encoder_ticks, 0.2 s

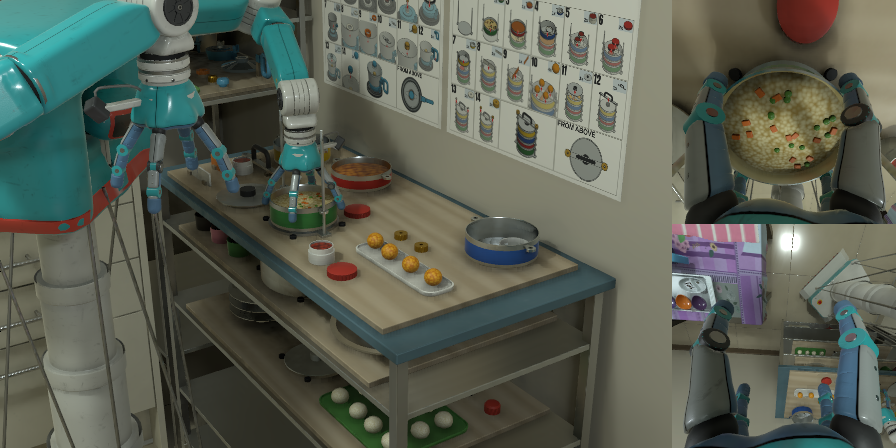R joints 61 87 -30 125 -69 107 148, 327 -348 348, 0 0 -100, 0 100 0, 126, tips 0 -73 123, 72 0 123, 0 72 123, -72 0 123. L joints 60 74 -85 123 -109 66 61, 345 320 55, 1 1 -100, 100 -7 1, 126, tips 0 77 121, 78 0 121, 0 -76 122, -74 0 122. Torso joints 510. Base. Camera 704 -1387 750, -16 91 -39, 99 16 -2
2743,3035,1703,3474,1268,3268,3733,126,0,-73,123,72,0,123,0,72,123,-72,0,123,2728,2888,1076,3443,806,2797,2747,126,0,77,121,78,0,121,0,-76,122,-74,0,122,510,0,0,2048

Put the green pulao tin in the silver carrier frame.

2743,3035,1703,3474,1268,3268,3733,126,0,-73,123,72,0,123,0,72,123,-72,0,123,2730,2890,1077,3446,809,2800,2748,126,0,85,115,86,0,115,0,-86,115,-86,0,115,510,0,0,2048
